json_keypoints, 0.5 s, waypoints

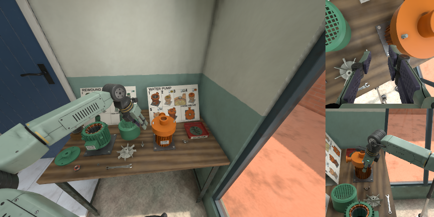R 715 21 185, 19 -33 -92, -44 -87 22, 34. Base. Camera 243 -16 601, 82 -15 -56, -18 -98 0
{"arm": {"points": [692.7, 61.0, 295.9, 727.1, 44.4, 178.9, 703.0, -2.6, 191.1]}, "base": [0.0, 0.0, 0.000]}

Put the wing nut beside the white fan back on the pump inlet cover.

{"arm": {"points": [713.5, 29.6, 179.5, 713.2, 56.7, 59.6, 714.1, 2.5, 59.5]}, "base": [0.0, 0.1, 0.000]}
